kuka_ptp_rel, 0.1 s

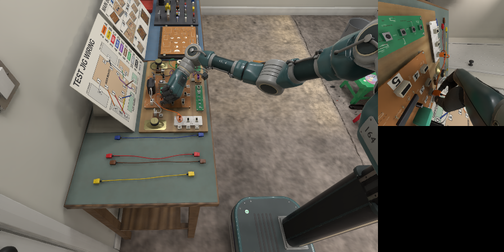R joints 18 33 20 54 -97 79 28, 563 -431 834, 77 4 -64, -3 100 2, 3, tips 15 34 124, 16 60 125, 6 45 63, -10 42 56, -22 42 51. Torso joints 778. Base. Camera 478 207 1550, -3 -57 -82, -100 3 1

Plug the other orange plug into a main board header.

PTP_REL {A1 -0.18, A2 -0.13, A3 0.11, A4 0.04, A5 0.07, A6 -0.28, A7 -0.59}
GRIP(0.0)
